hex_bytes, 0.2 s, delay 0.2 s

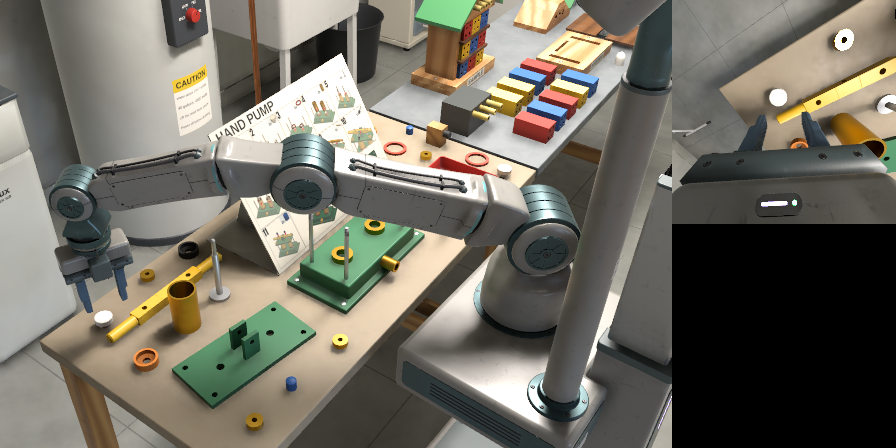R -398 887 933, -1 100 1, 86 0 51, 50. Base. Camera 965, 0 61 79, 100 0 0

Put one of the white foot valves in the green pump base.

8008008008008008008C486C8007FE
